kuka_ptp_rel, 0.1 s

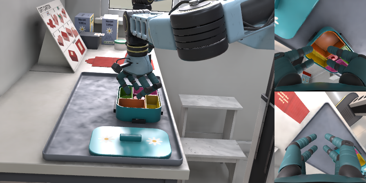R joints 62 74 -72 126 78 -87 -84, 379 -274 125, 0 0 -100, -70 71 0, 19, tips 18 -16 130, 19 19 131, -19 15 131, -19 -16 131. L joints 72 31 -90 106 -103 82 28, 392 49 76, -8 -7 -99, 67 -74 0, 30, tips 19 23 109, 19 -23 109, -19 -23 109, -19 23 109. Torso joints 781. Base. Camera 447 908 422, -6 -93 -36, -100 4 6

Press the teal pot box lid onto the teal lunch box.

R: GRIP(18.9)
L: PTP_REL {A1 0.36, A2 1.67, A3 -0.34, A4 0.62, A5 0.07, A6 0.12, A7 -4.53}
L: GRIP(29.7)
